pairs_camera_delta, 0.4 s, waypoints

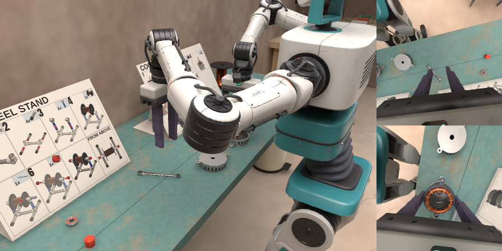R 182 -13 1218, 0 89 46, -88 -22 42, 92. L -59 35 902, 0 89 45, -61 36 -71, 44. Base. Camera 618, 0 -89 -45

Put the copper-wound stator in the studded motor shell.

R: position x=+0 y=+5 z=+3 rotation rx=+0.0 ry=+0.0 rz=+0.1 grip=-10 | L: position x=+0 y=+0 z=+0 rotation rx=+0.0 ry=+0.0 rz=+0.0 | base forward=+0 left=+0 turn_left=+0.0
